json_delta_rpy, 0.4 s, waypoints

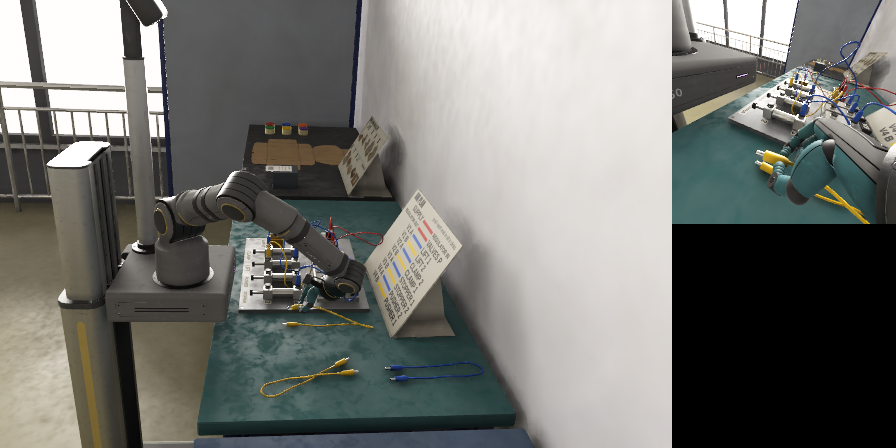R 355 -46 66, -53 0 -85, 0 100 0, 2, tips 15 28 90, 16 46 92, 6 37 53. Base. Camera 308 -1295 832, 9 92 -39, 100 -8 6

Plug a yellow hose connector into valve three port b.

{"arm": {"position": {"x": 17.6, "y": 45.0, "z": 45.8}, "rotation": {"roll": 0.0, "pitch": -21.1, "yaw": 1.6}, "grip": 0.00, "thumb": {"thumb_x": 1.0, "thumb_y": 10.5, "thumb_z": -5.0}, "index": {"index_x": 2.0, "index_y": -10.5, "index_z": -6.5}, "middle": {"middle_x": 0.0, "middle_y": 0.1, "middle_z": 0.0}}, "base": {"forward": 0.0, "left": -0.1, "turn_left": 0.0}}
